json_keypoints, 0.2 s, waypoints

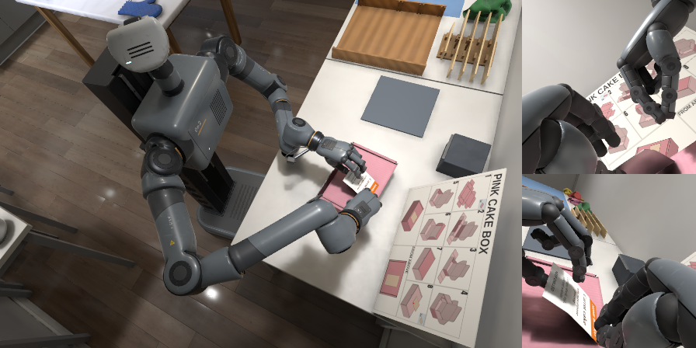R 612 -104 945, -4 35 -93, 61 75 26, 0, tips 17 44 122, 24 54 125, 6 48 123, -14 43 57. L 581 -17 948, 68 -18 -71, -68 18 -71, 24, tips 16 -26 124, 25 -66 125, 6 -67 125, -13 -40 66. Base. Camera 563 -433 1768, -28 37 -89, 93 32 -17
{"right": {"points": [616.9, -146.4, 1057.1, 606.3, -111.5, 942.3, 618.5, -96.6, 947.5], "thumb": [17.2, 44.4, 121.9], "index": [24.1, 53.5, 125.0], "middle": [5.6, 48.4, 123.1], "ring": [-13.6, 42.9, 56.6]}, "left": {"points": [499.0, 3.7, 1032.5, 566.3, -13.4, 932.2, 596.1, -21.4, 963.1], "thumb": [16.5, -26.2, 123.6], "index": [25.3, -66.3, 124.8], "middle": [5.6, -66.5, 124.5], "ring": [-13.1, -40.1, 66.2]}, "base": [0.0, 0.0, 0.000]}

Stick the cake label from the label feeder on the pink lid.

{"right": {"points": [617.0, -146.1, 1056.7, 606.3, -111.3, 941.9, 618.6, -96.2, 947.1], "thumb": [17.9, 53.2, 118.5], "index": [22.9, 44.7, 121.5], "middle": [5.6, 45.0, 121.3], "ring": [-13.5, 43.0, 56.6]}, "left": {"points": [491.9, 6.2, 1015.3, 559.1, -11.2, 915.0, 588.9, -19.3, 945.9], "thumb": [16.2, -25.9, 123.8], "index": [25.4, -66.0, 124.8], "middle": [5.6, -66.7, 124.6], "ring": [-13.3, -40.4, 65.9]}}
